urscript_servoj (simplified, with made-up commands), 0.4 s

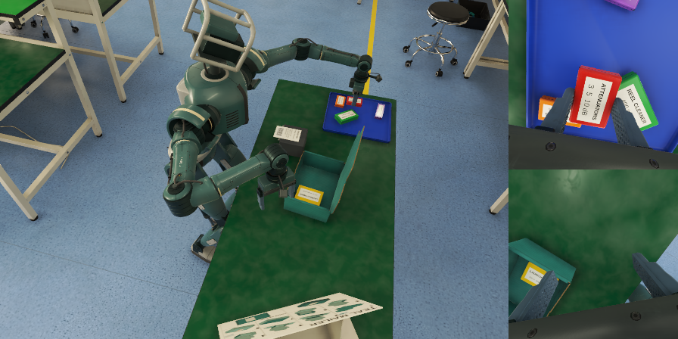R joints 105 65 -90 117 -82 96 -88, 405 -277 211, 9 0 -100, -64 -77 -6, 100. L joints 77 66 -78 60 85 -87 3, 488 558 72, 0 1 -100, 16 -99 -1, 49. Torso joints 332. Base. Camera 623 -988 1215, -26 60 -76, 91 42 3
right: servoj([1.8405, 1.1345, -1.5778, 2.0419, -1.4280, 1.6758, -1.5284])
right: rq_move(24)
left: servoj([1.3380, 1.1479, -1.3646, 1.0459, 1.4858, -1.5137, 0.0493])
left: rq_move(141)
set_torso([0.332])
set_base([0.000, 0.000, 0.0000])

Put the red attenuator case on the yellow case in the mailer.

right: servoj([1.8419, 1.1349, -1.5767, 2.0420, -1.4266, 1.6770, -1.5285])
left: servoj([1.3696, 1.1537, -1.3733, 1.4617, 1.4873, -1.5731, 0.4415])
left: rq_move(152)
